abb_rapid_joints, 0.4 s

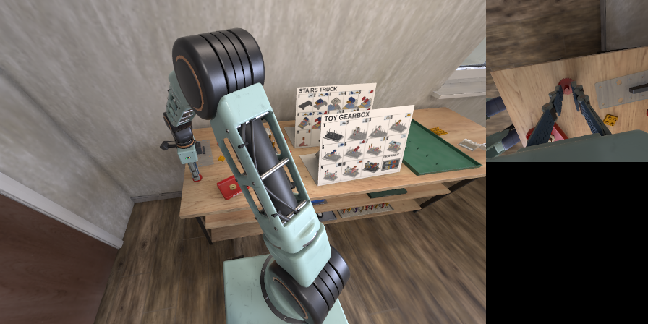R joints -32 34 -1 98 1 48 114, 468 270 33, 0 1 -100, 99 12 0, 22. Torso joints 230. Base. Head -8 48. Camera -2 124 605, 66 -9 -74, -14 -99 0
MoveAbsJ [-32.5,34.4,-1.2,97.8,1.3,47.6,113.7], vmax, fine, tool0;
g_MoveTo 21.7;
Set_torso [230.1];
Set_base [0.0,0.0,0.0];
Set_head [-7.9,47.9];

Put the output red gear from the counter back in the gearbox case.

MoveAbsJ [-32.4,34.5,-1.2,97.8,1.3,47.5,113.6], vmax, fine, tool0;
g_MoveTo 0.0;
Set_head [-7.8,47.8];
